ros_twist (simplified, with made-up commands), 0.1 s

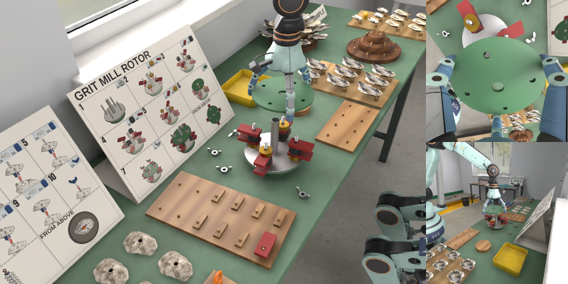R 449 164 905, 0 1 -100, 54 -84 -1, 142, tips 0 -79 147, 70 40 145, -71 41 145. Base. Camera 200 930 1441, 39 -66 -65, -88 -47 -6

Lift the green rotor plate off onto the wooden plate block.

twist: {linear: {x: 0.026, y: -0.234, z: 0.004}, angular: {x: -0.06, y: -0.02, z: -0.77}}
gripper: {position: 0.129}
thumb: {thumb_x: 0.000, thumb_y: 0.000, thumb_z: 0.000}
index: {index_x: 0.000, index_y: 0.000, index_z: 0.000}
middle: {middle_x: 0.000, middle_y: 0.000, middle_z: 0.000}
cmd_vel: {linear: {x: 0.000, y: 0.000}, angular: {z: 0.00}}
